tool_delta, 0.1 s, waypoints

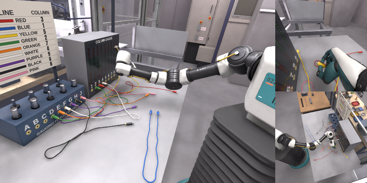R -52 415 998, -34 84 42, 78 0 63, 2, tips 19 35 107, 18 58 108, 6 46 62, -10 43 56, -22 42 51. Base. Camera 515, 4 48 87, 100 -8 0

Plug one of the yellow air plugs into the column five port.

R495475507512499492498t501505498i501495498m500500500r500500500l501498502 B500501501
